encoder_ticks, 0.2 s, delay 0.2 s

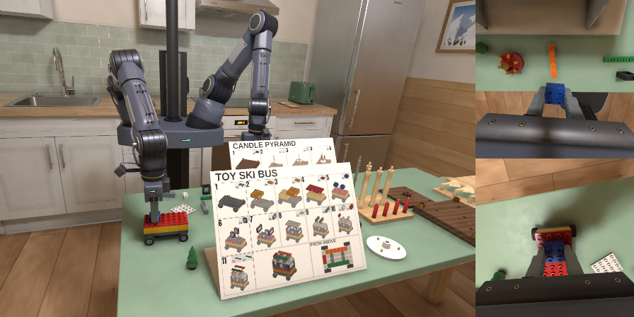R joints -18 78 -12 54 -9 53 106, 609 -36 836, 0 1 -100, -100 -9 0, 30. L joints 18 27 -12 129 -41 19 15, 308 336 892, -1 0 -100, 8 -100 -1, 30. Torso joints 595. Base. Camera 1372 47 1298, -92 19 -34, 18 98 6
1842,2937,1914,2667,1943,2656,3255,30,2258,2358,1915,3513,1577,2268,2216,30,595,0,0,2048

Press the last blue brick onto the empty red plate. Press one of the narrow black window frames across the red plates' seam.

1842,2939,1914,2666,1943,2656,3255,45,2258,2359,1915,3513,1577,2267,2216,0,595,0,0,2048
